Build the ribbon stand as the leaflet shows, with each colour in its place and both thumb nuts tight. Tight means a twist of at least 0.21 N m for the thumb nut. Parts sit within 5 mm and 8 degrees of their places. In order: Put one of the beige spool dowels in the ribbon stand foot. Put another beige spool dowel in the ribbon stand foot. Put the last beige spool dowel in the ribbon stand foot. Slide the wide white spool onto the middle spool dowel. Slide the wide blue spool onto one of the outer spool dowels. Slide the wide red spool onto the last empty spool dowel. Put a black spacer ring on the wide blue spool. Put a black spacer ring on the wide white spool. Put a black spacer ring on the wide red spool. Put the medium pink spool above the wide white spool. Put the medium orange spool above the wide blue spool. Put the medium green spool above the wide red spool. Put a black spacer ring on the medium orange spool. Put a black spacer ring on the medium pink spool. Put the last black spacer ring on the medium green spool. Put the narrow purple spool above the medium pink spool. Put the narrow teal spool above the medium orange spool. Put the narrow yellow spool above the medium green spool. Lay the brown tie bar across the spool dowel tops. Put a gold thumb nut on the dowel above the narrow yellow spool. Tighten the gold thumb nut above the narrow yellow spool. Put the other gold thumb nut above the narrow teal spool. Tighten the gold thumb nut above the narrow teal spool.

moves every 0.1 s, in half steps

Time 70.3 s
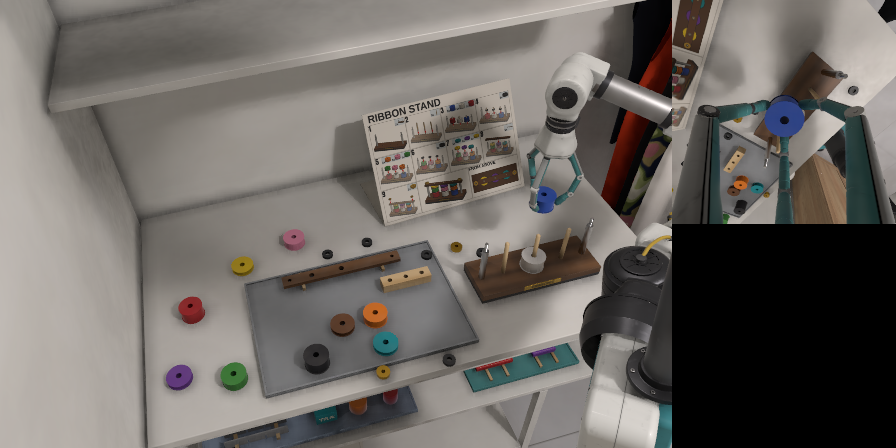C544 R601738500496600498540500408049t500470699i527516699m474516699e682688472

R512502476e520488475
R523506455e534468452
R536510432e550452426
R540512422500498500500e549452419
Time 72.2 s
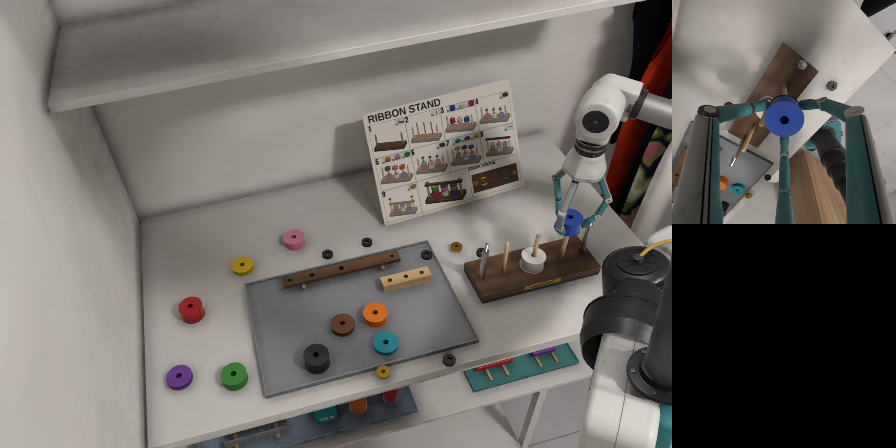C544 R613742485496600498540500409049t500470699i527516699m474516699e694680452

R519510518
R513516512
R506520505
R503522503
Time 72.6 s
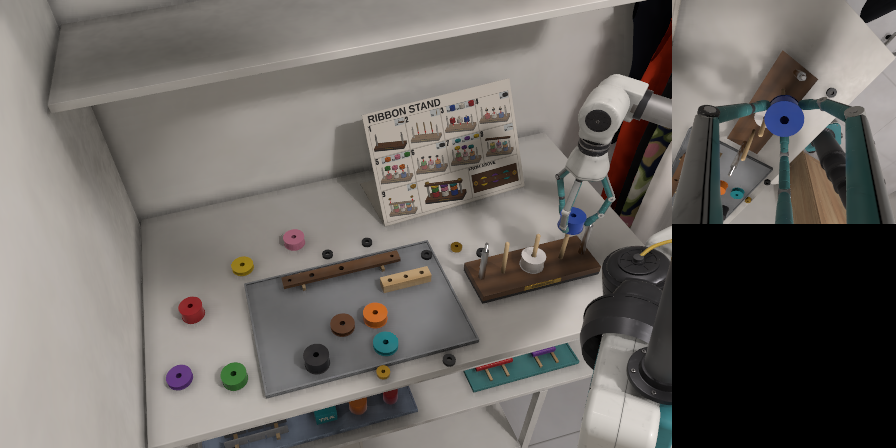C544 R615745488496600498540499409049t500470699i527516699m474516699e695680450

R500520500e503512500
R500516497
R500510497
R500504497
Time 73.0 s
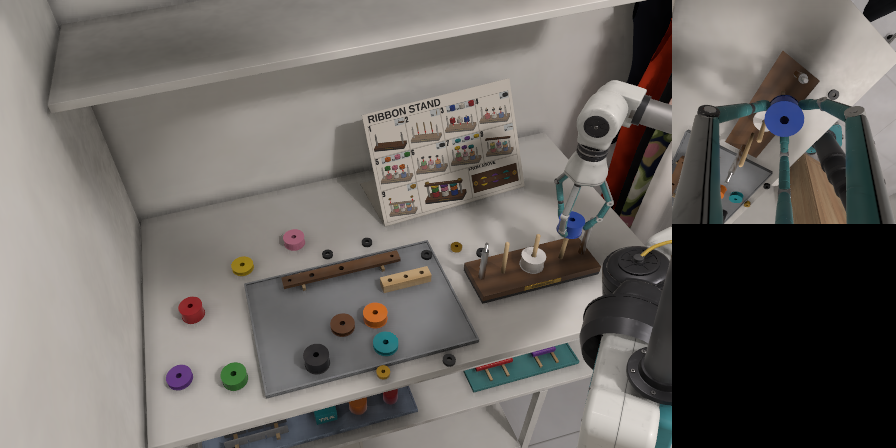C544 R616748488496600498540500409049t500470699i527516699m474516699e695682450

hold
hold
hold
R499516499
R499536499
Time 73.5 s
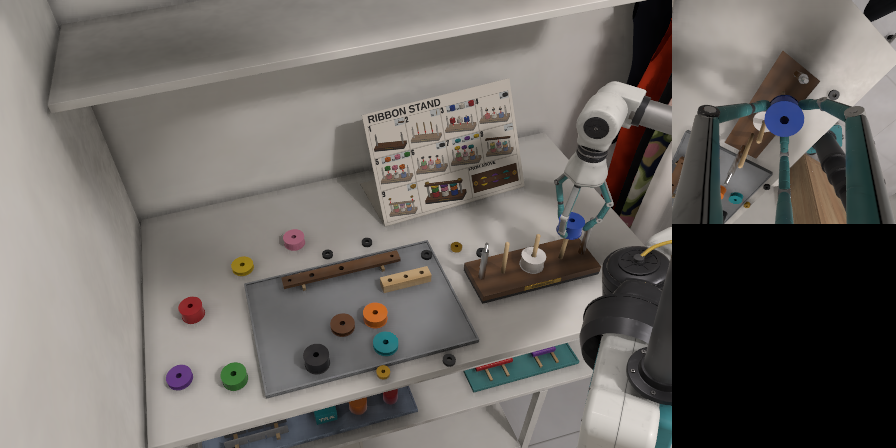C544 R616748488496600498540500409049t500470699i527516699m474516699e695682450

R499562499
R499578499e501514501
R500586500e502518504
R500588497e500518506
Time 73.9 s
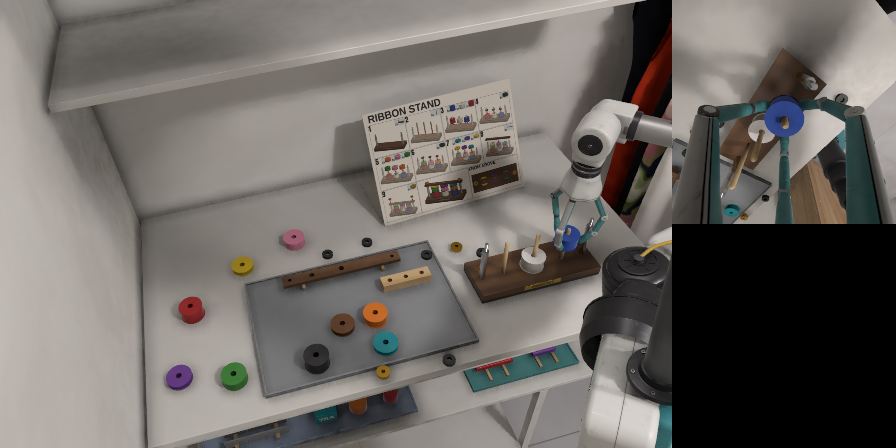C544 R615761488497600498540499409049t500470699i527516699m474516699e695683451

R500576497
R498560496t500510498i485491496m514491496
R498538496t500504499i495497499m505497499
R498520496t500500499i500501500m499500500
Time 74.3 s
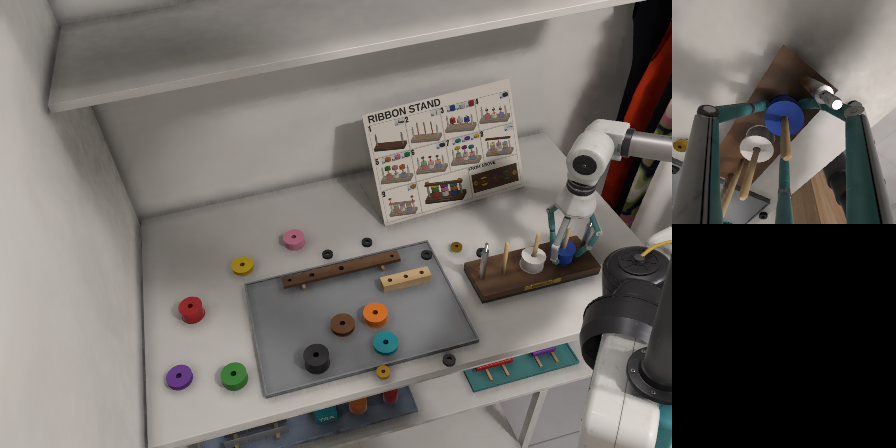C544 R615772489497600498540500409050t500468699i528515699m474516699e695685452

Rt500499500i500502500m498501500
Rt500499500i500502500m497501500
Rt500499500i501501500m497502500
Rt500496500i504503500m494503500
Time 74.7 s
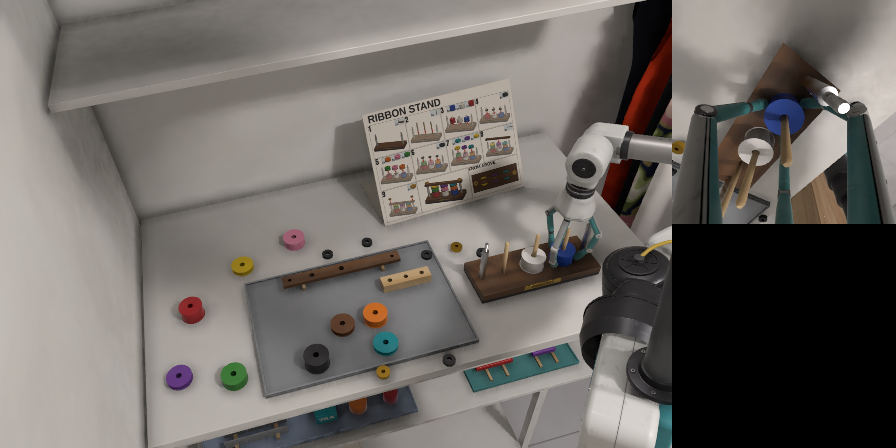C544 R615773488497600498541500409056t500466699i530517699m471517699e695685452

Rt500492500i507504500m493504500
R500498497t500493501i505503501
Rt500497501
hold
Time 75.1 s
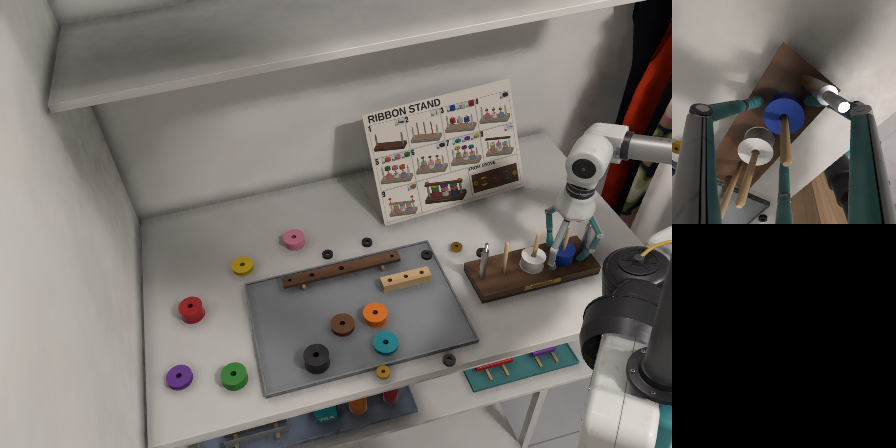C544 R615773488496600498541500409070t500459700i536521700m465521699e695685452

R501498499
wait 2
R500494497
R500484497
R500456497
R501424499e505498491
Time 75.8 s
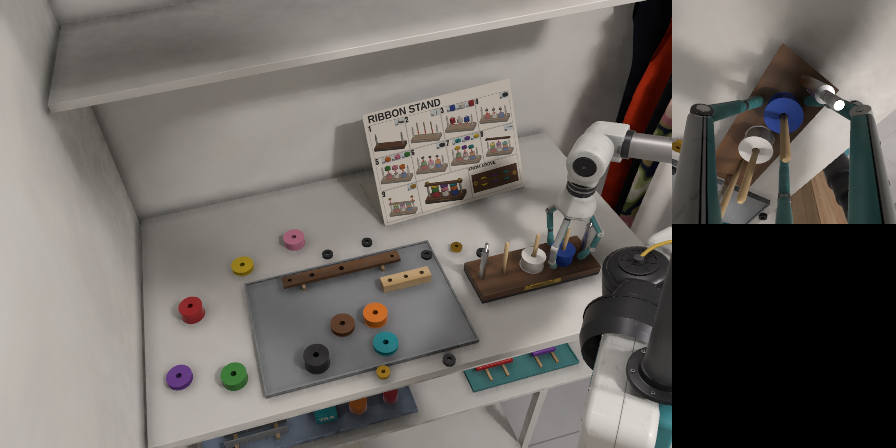C544 R615771488496600498540500409070t500459700i536521700m465521699e695684451

R500392500e504496493
R499372499
R496362499
R486368503
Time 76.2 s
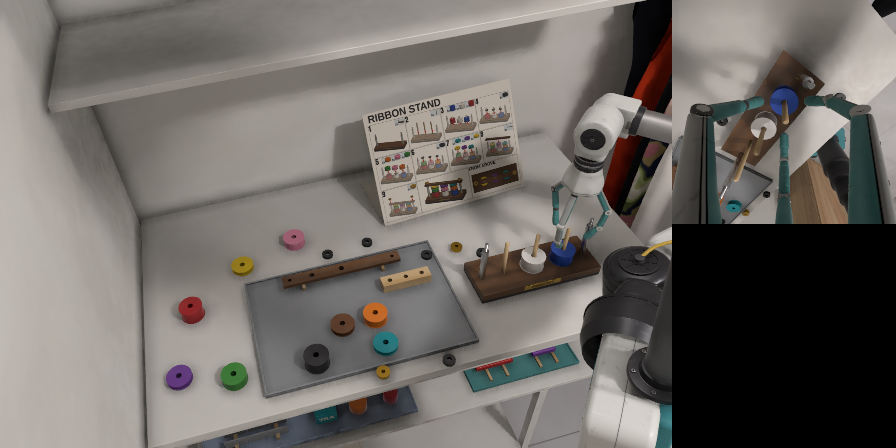C544 R615752489496600498540500408070t500459700i536521700m465521699e696682450

R454412520e466490559
R419466539t500497500i502501500m497501501
R391512554
R380536560m498501500
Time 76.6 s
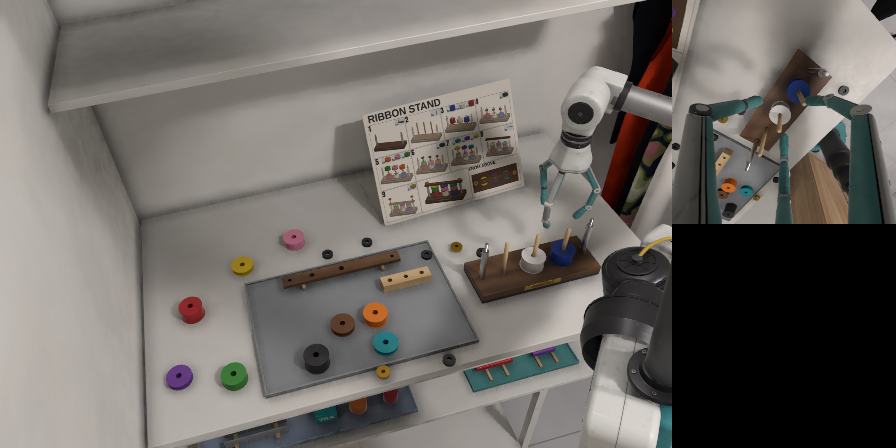C544 R605743494496600498541500409074t500456700i537522700m462522700e688681463

R379542559e404530616
R379544556
R379544556501498501500
R380546557
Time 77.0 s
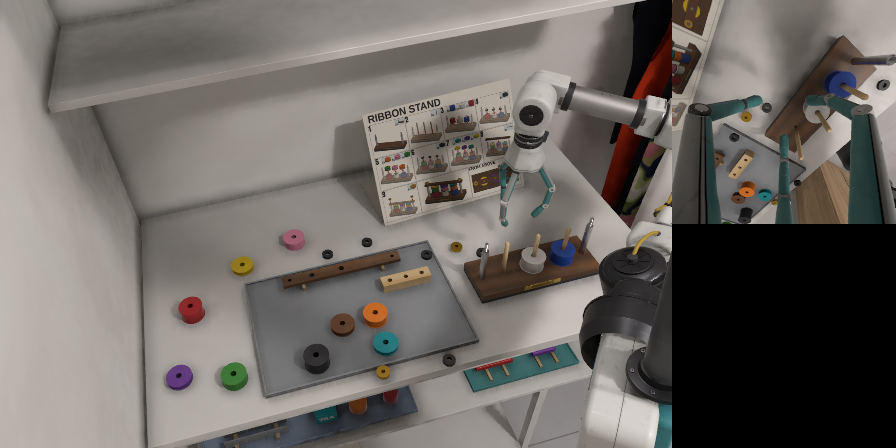C544 R585750504497600497541499409075t500456700i538522700m462522699e671686482

R381546559
R381544559
R381544559
R387542556
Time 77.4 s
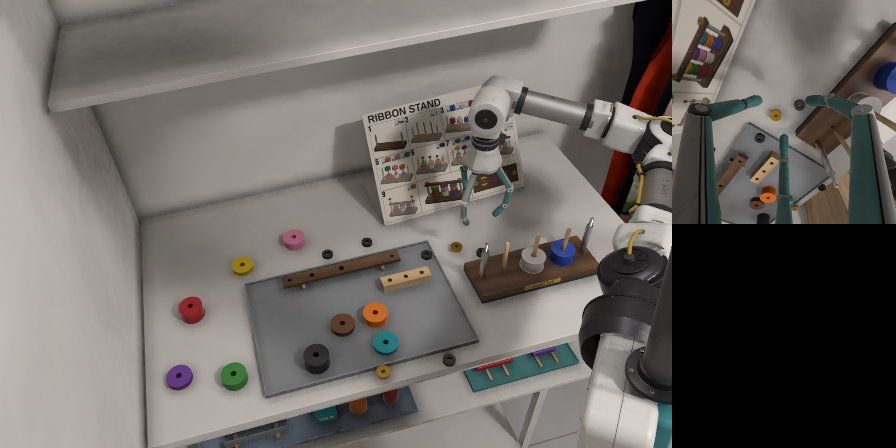C544 R565758514497600497541498409075t500456700i538522700m462522699e652695495

R401536550
R422528539
R451516523
hold
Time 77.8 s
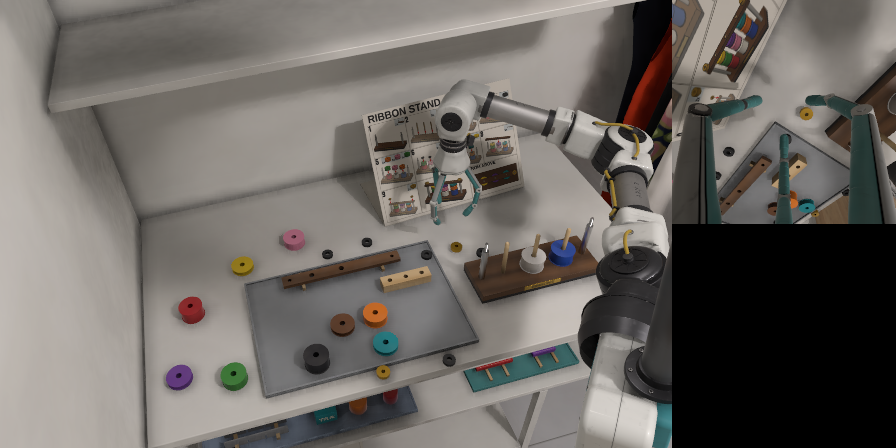C544 R551764521497600497541499409075t500456700i538522700m462522699e637703500

hold
hold
hold
hold
hold
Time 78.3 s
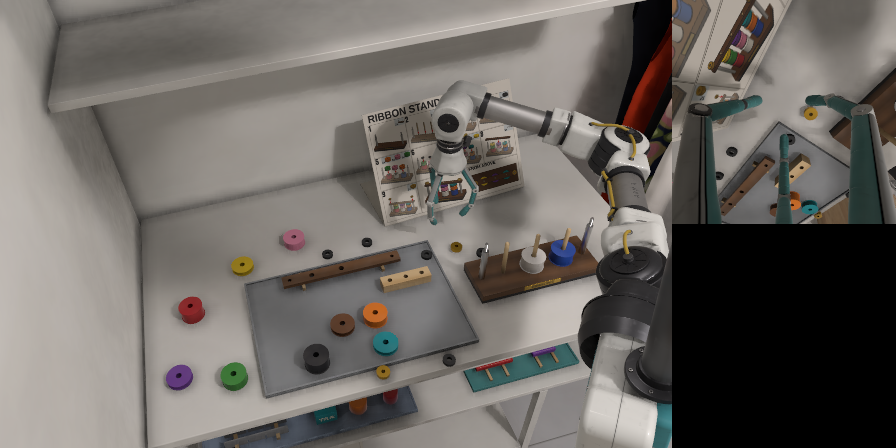C544 R550764522496600498541500409075t500456700i538522700m462522699e636703500

R503496497
hold
hold
R501496499
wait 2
B500500503
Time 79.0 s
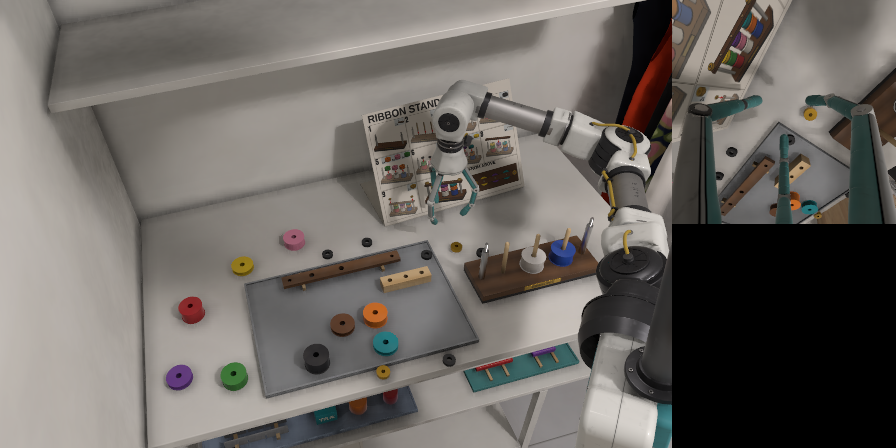C544 R550764522496600498541500409075t500456700i538522700m462522699e636703500

B503499512
B506499525
B510499539
B512499552
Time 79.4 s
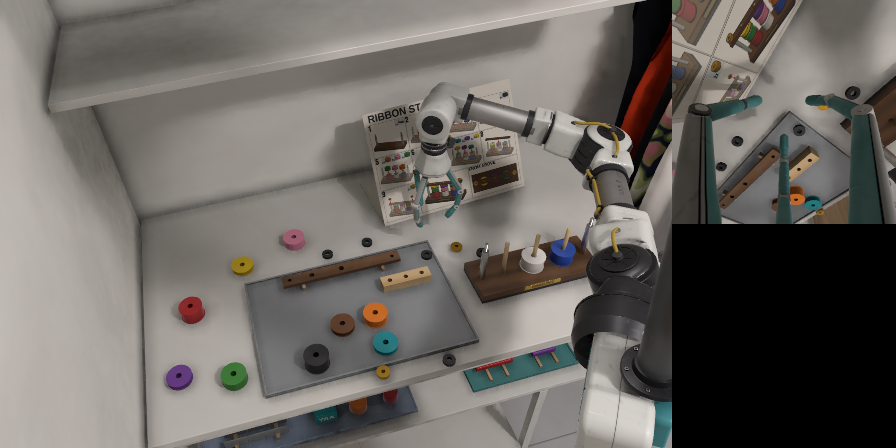C544 R537764520496600497547500412075t500456700i538522700m462522699e624703504

B515498562
B517498570
B519498575
B519498577
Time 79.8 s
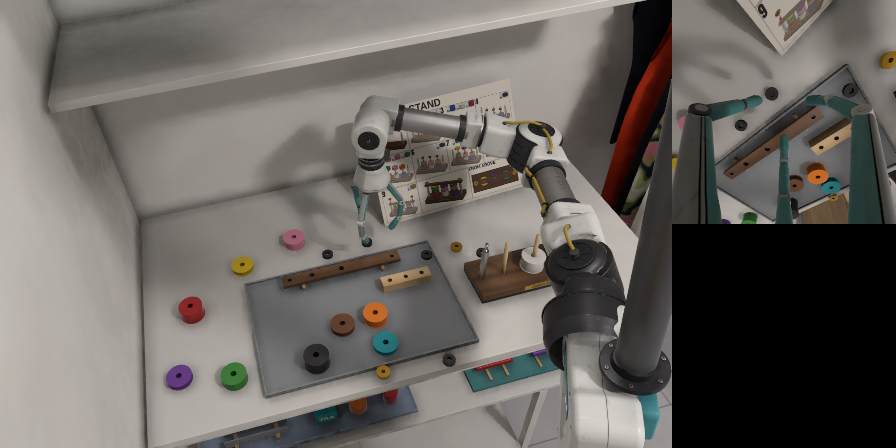C544 R500764508497600497564499423075t500456700i538522700m462522699e589703509

B519498577
B518498574
B516498569
B514498561
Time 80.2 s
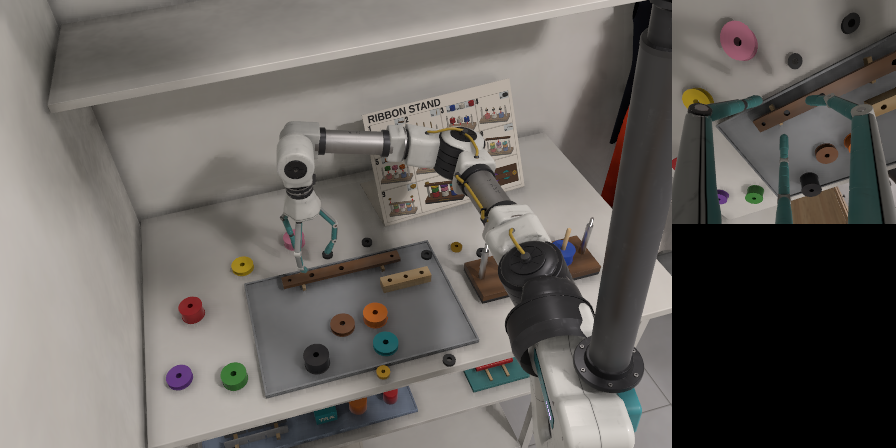C544 R467764489498600496577499437075t500456700i538522700m462522699e550703507

B512499550
B509499538
B506499524
B503499511
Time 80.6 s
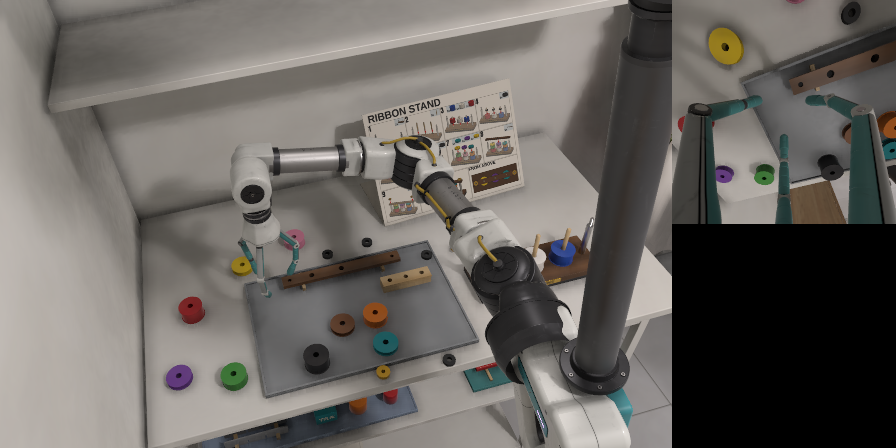C544 R447764472499600496585499448075t500456700i538522700m462522699e529703502

hold
hold
hold
hold
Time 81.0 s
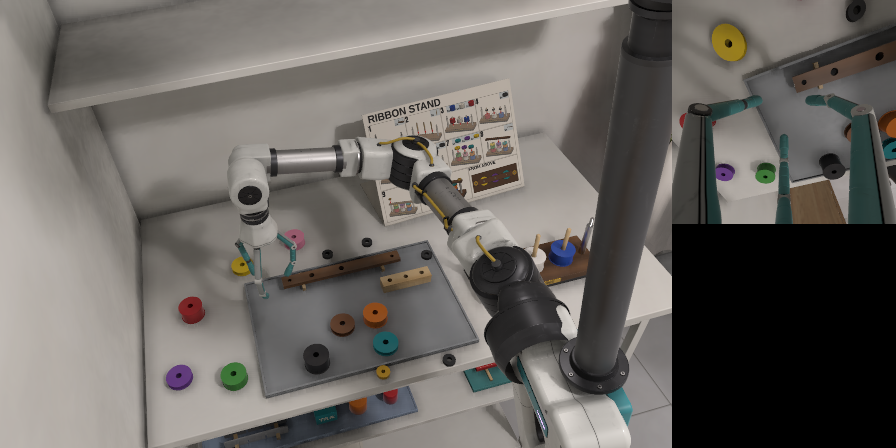C544 R445764471498600496586500448075t500456700i538522700m462522699e529703502

R470500492
R438504489
R400510483
R381514480
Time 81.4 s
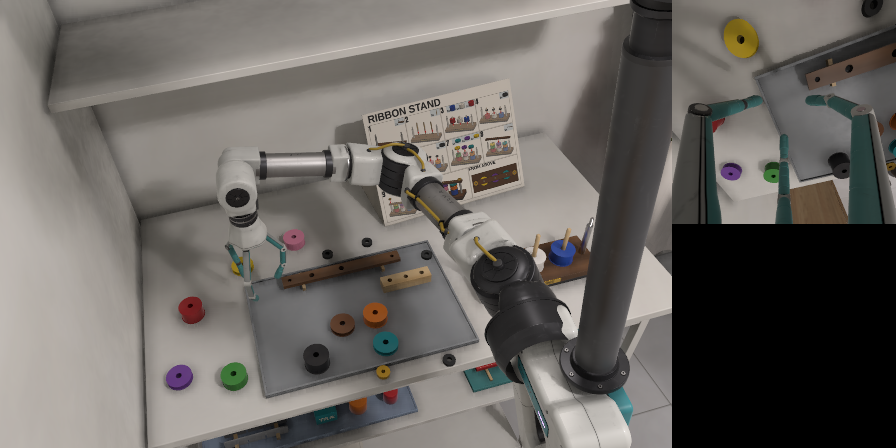C544 R439765471498600496586499448075t500456700i538522700m462522699e521706499

R371512479
R368512477
R370514477502498502500
R377514479
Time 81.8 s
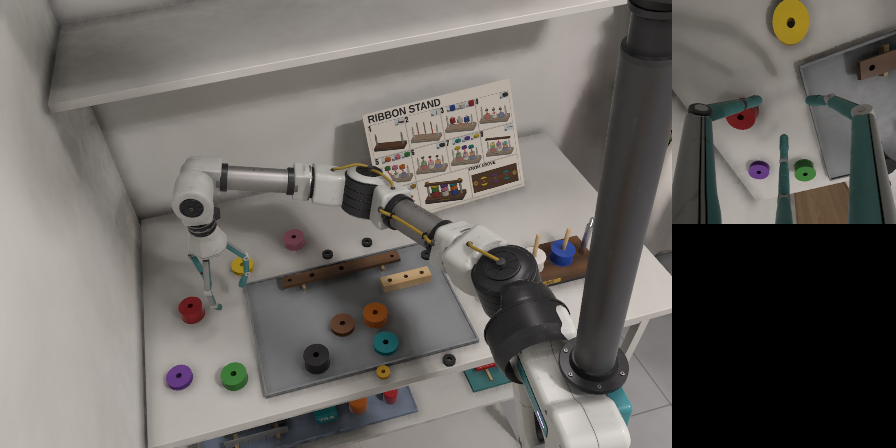C544 R415768467499600495586498449075t500456700i538522700m462522699e501709486

R396512482
R417508485
R445504489
R468500495
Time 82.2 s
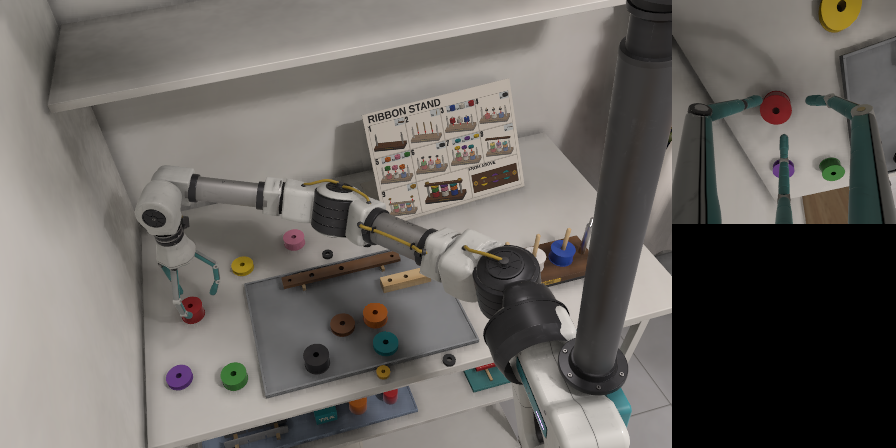C544 R400770464499600496586498449075t500456700i538522700m462522699e487708473

R485498497
R493498497
hold
hold
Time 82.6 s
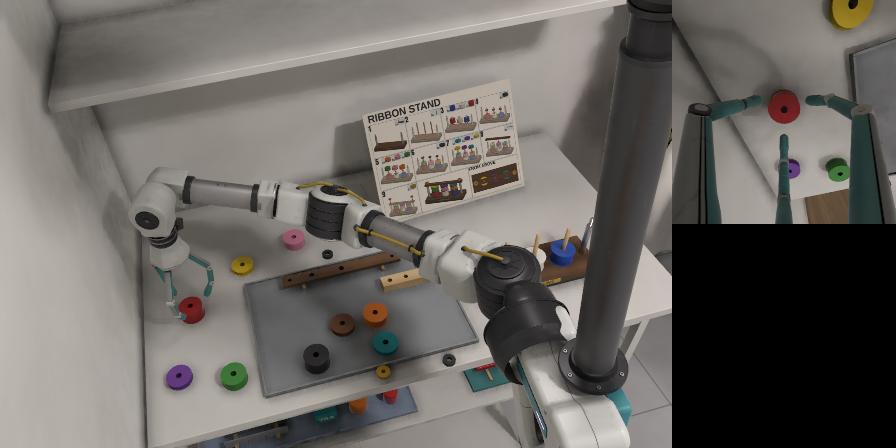C544 R397771464499600496586499449075t500456700i538522700m462522699e485707471

hold
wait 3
R501496496
hold
hold
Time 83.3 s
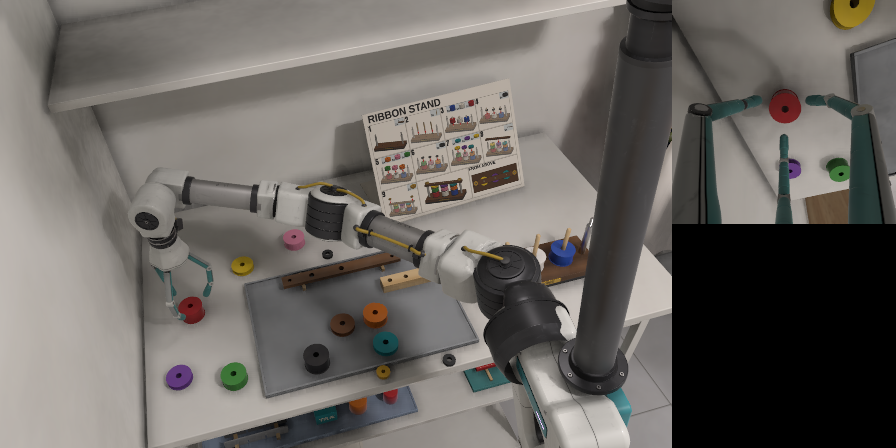C544 R397771464498600496586500449075t500456700i538522700m462522699e485707471

hold
hold
R505514497
R505532497
R506546499
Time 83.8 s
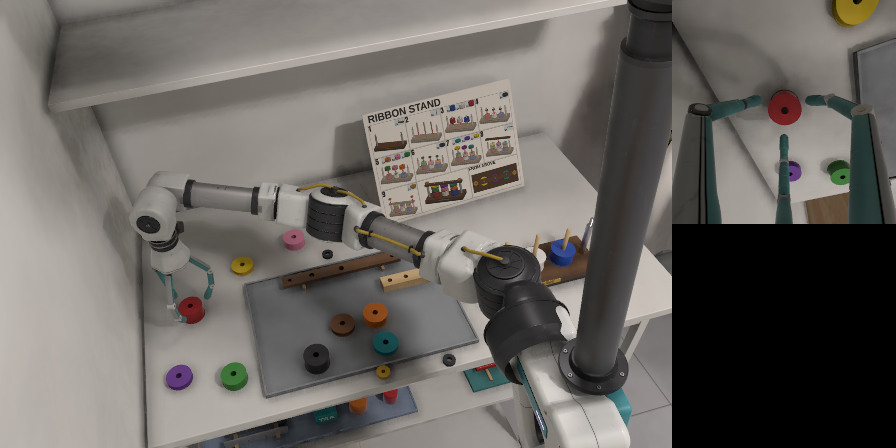C544 R397774464498600496586500449075t500456700i538522700m462522699e485708471

R506546499
R506534499
R503520497
R503508497
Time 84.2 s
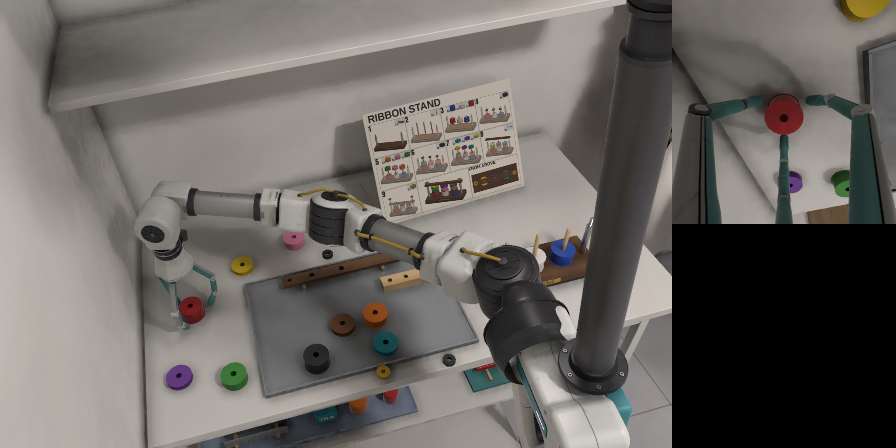C544 R397780464498600496586500449075t500456700i538522700m462522699e486711471

hold
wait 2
R504498499t500503500i497498500m502499500
R504500501t500508500i493496500m507496500
Rt500512500i489494500m510494500
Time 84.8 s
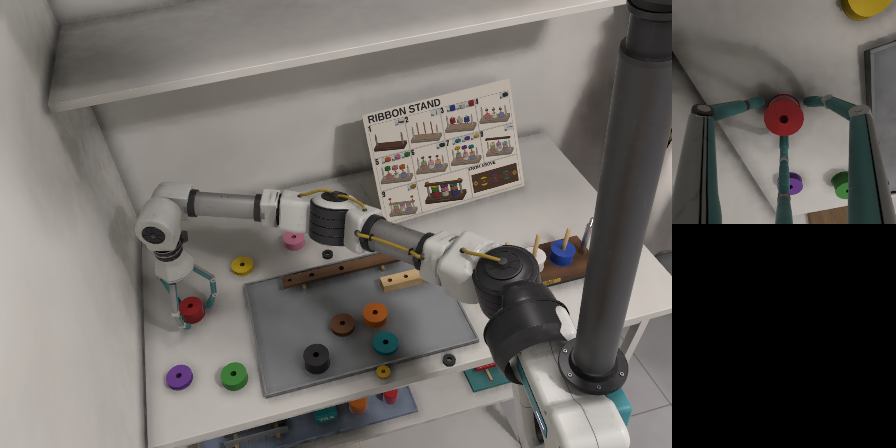C544 R397780464498600496586500449064t500462700i533519700m466520699e486712471

Rt500502500i497498500m503498500
R502498500t500510498i488493497m512493498
R504496499t500504500i498498500m503498500
R504490499t500507499i491495498m508495498
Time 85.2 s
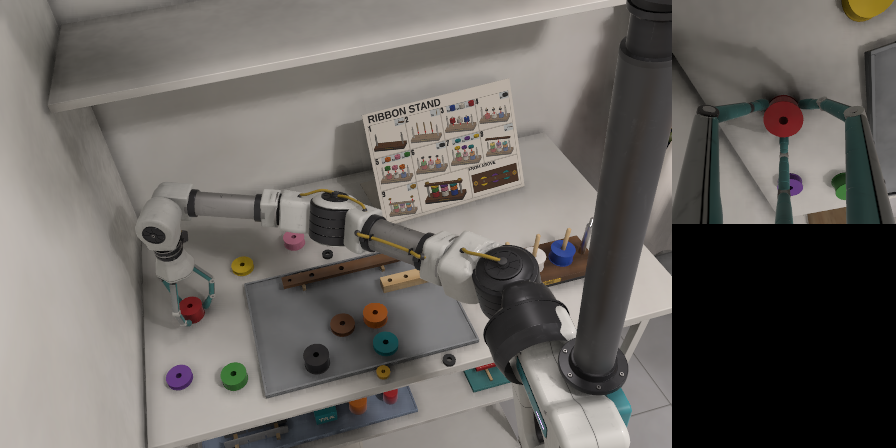C544 R397781464498600496586500449052t500467699i528516699m472516699e486712471

R507482494t500514497i481489495m518489495
R520466479500498500500t500521494i472484490m527484491
R540452459500496500500t500519494i475485491m525486492
R562440436500494500500t500517495i477487492m522487493
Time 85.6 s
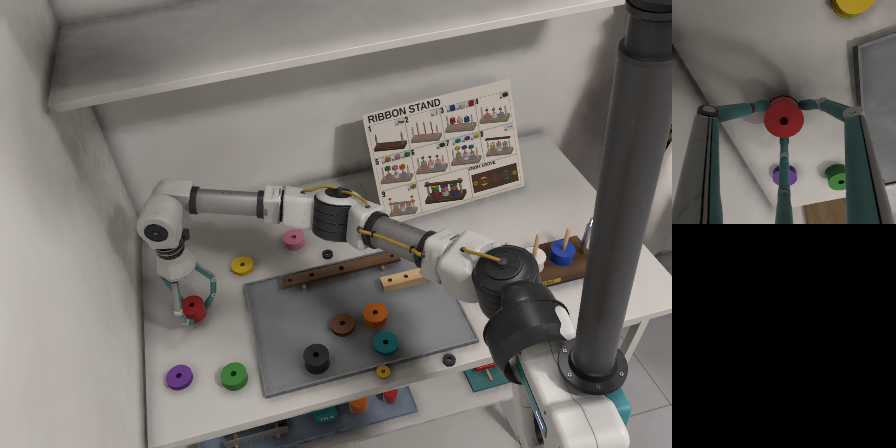C544 R401776461498600497587500450049t500469698i526516699m473516699e488711474

R579434420500490500500t500515496i479487493m520488494
R587432410500488498500t500517496i476486492m524486492
R590432407500486498500t500519496i474484491m526484492
R590432405500488498500t500519495m526484491
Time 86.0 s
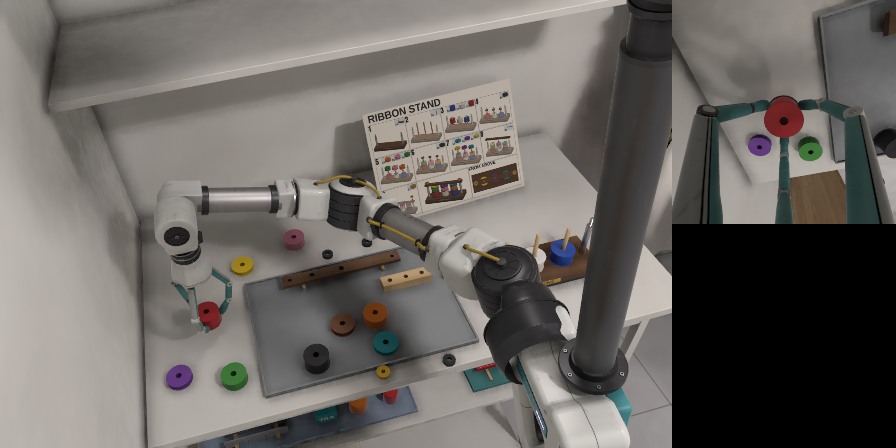C544 R415765447498600497590501456049t500469698i526515699m473516699e495711481

R592432405500488498500
R592430403498488498500t500518496i474485491m525485492e516468519
R592428403498486498500e512454516
R592426405498486498500e509444512
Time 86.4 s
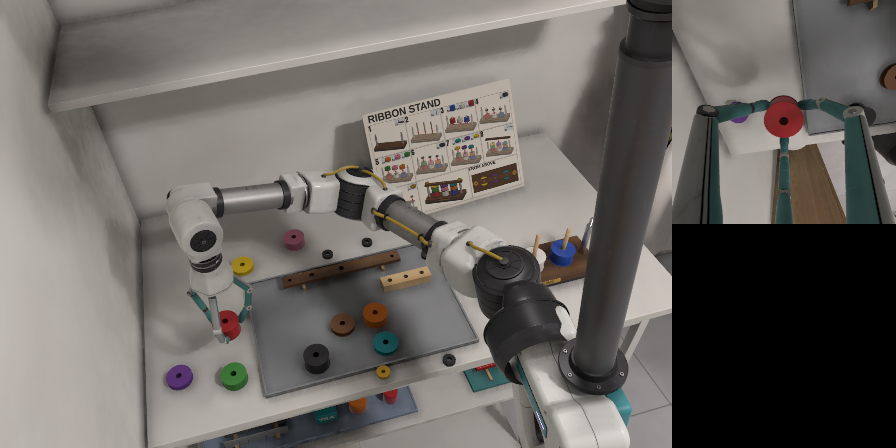C544 R430754432498600497593501463049t500469698i526515699m473516699e498706484

R592428405499486496500e501448504
R590430405499488496500i475486492m524486492e498448500
R587434410499488496500e495448497
R575440422498490498500e497452497
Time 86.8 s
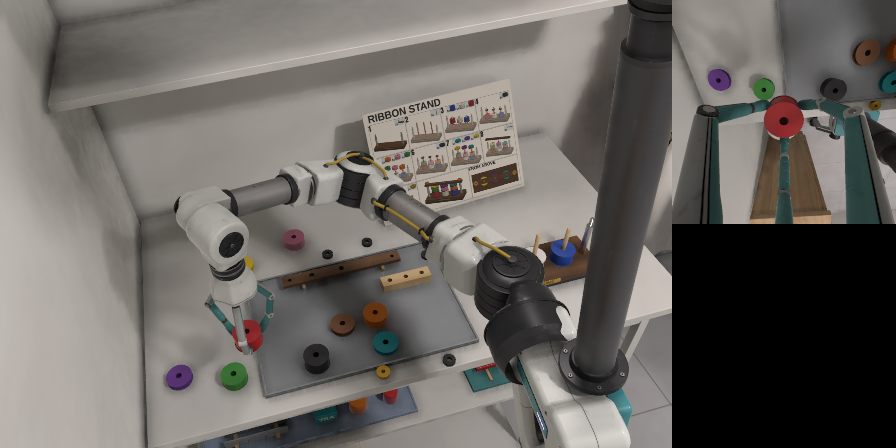C544 R445743417499600497595500469049t500469698i526515699m473516699e498697485

R562452438e497458495
R541468461e502472500
R522484479t500517496i476487492
hold
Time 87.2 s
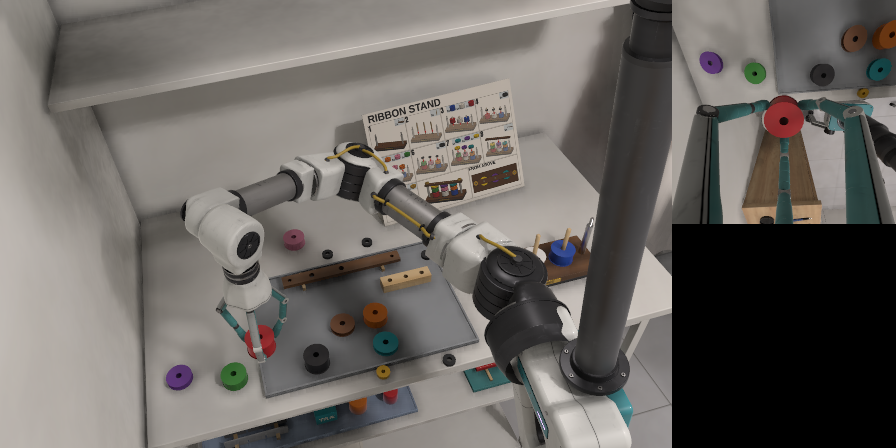C544 R451738411499600496596500471049t500469698i526515699m473516699e497691484

hold
Ri475486492m524485492
hold
B499500495
B494500481
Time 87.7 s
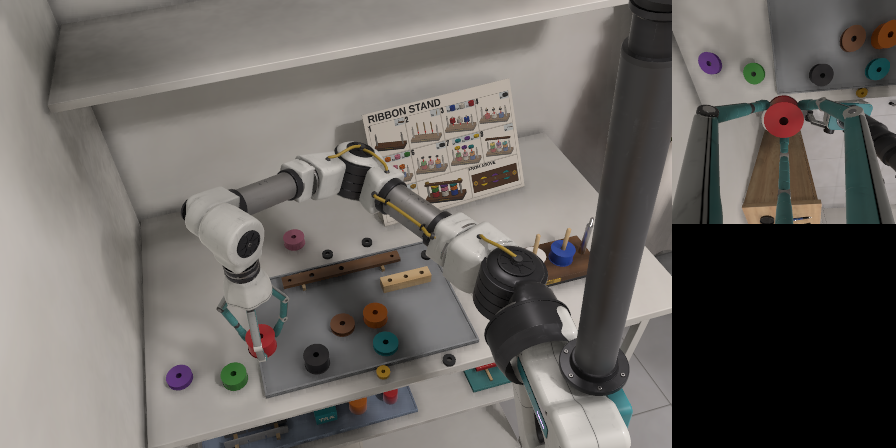C544 R452738412499600496595499470049t500469698i526515699m473516699e498691484

B488501464
B484501452
B484501450
B487501459
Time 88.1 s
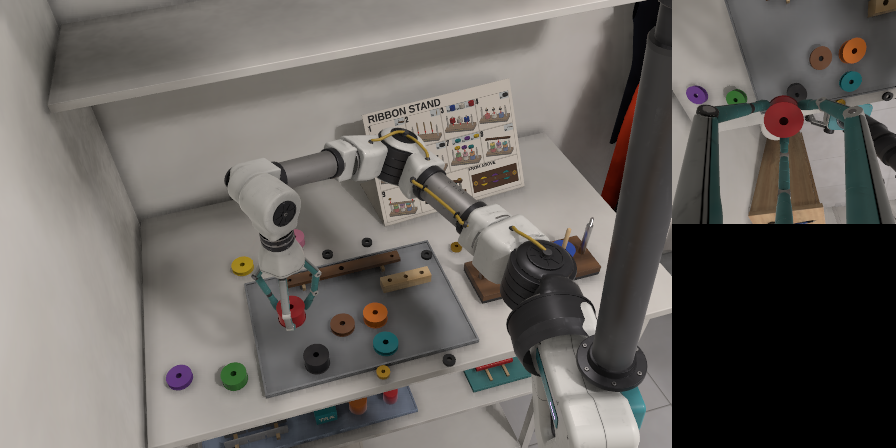C544 R466738429498600496591500458049t500469698i526515699m473516699e519691494

B493501477
B497500489
R498498494502500499500 B499500489
B499501479
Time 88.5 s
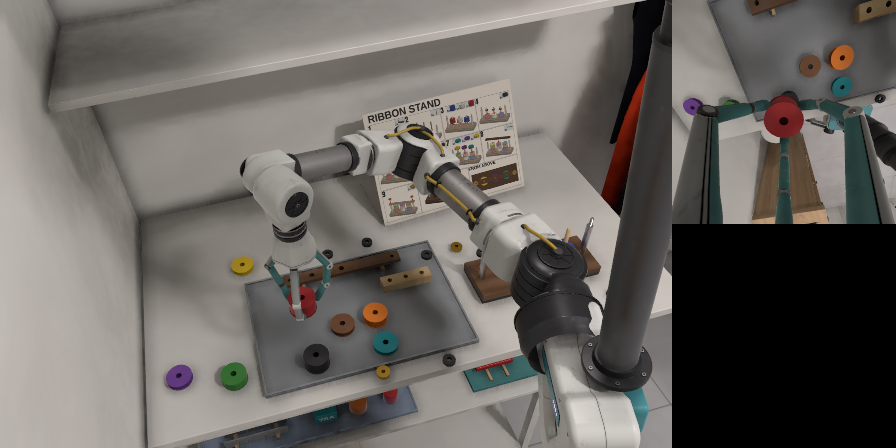C544 R469738433499600496589499454049t500469698i526515699m473516699e528691497

B499502469
Ri474487491 B498502459
B498502450
B497502441
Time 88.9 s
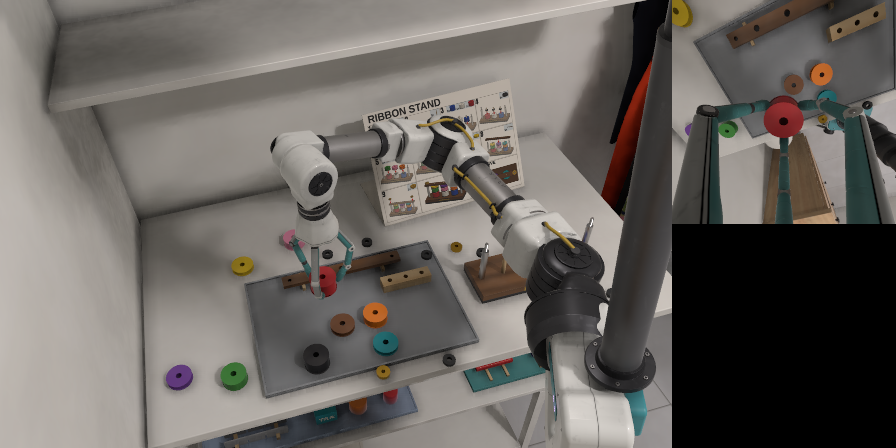C544 R481738448498600497582500443049t500469698i525516699m473516699e545691502

Rt500518496m526485491 B497503434
B496504428
B496504423
B496504419
